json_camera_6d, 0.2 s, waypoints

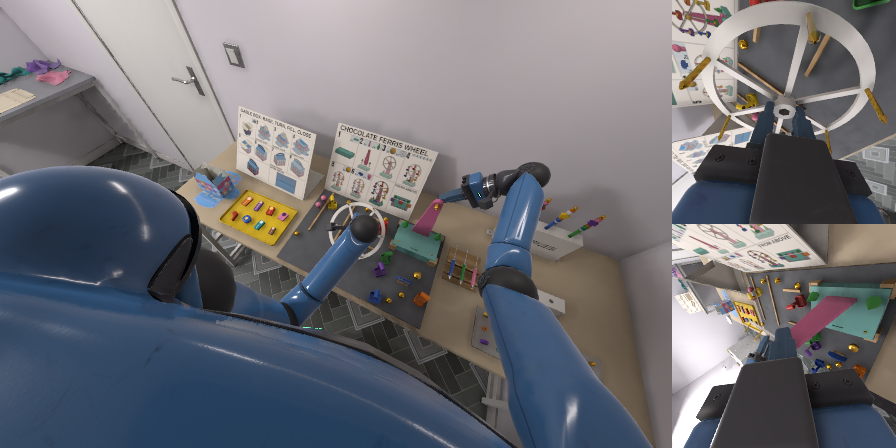R 357 -85 743, -66 16 73, 63 65 42, 0. L 65 20 803, -4 4 100, -26 96 -5, 29. Base. Camera 823, 0 -55 -84
{"right": {"position": [0.357, -0.085, 0.743], "rotation": [0.410, -0.740, 0.533, 0.632, 0.652, 0.419], "gripper": 0.000}, "left": {"position": [0.065, 0.020, 0.803], "rotation": [0.965, 0.260, 0.028, -0.258, 0.965, -0.046], "gripper": 0.029}, "base": [0.000, 0.000, 0.000]}

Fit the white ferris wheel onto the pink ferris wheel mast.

{"right": {"position": [0.357, -0.085, 0.743], "rotation": [0.410, -0.740, 0.533, 0.632, 0.652, 0.420], "gripper": 0.000}, "left": {"position": [0.100, 0.014, 0.783], "rotation": [0.985, 0.170, -0.022, -0.168, 0.982, 0.081], "gripper": 0.021}, "base": [0.000, 0.000, 0.000]}
